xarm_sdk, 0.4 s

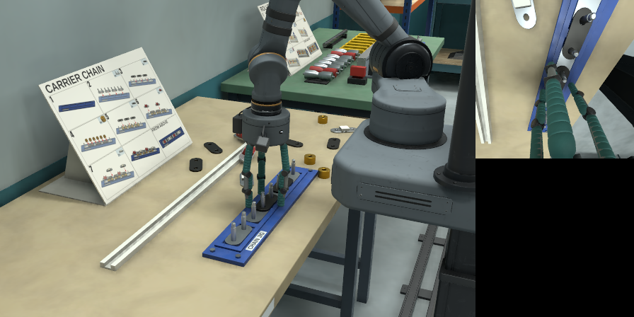R 347 -4 880, 1 0 -100, -50 -87 -1, 65. Base. Camera -92 1107 1471, 38 -84 -39, -91 -41 0
arm.set_servo_cartesian([347.5, -3.6, 880.2, -179.6, -0.3, -29.8])
arm.set_gripper_position(435)
base.move(0.0, 0.0, 0.0)

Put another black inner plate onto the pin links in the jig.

arm.set_servo_cartesian([348.8, -4.1, 895.2, -179.6, -0.3, -28.8])
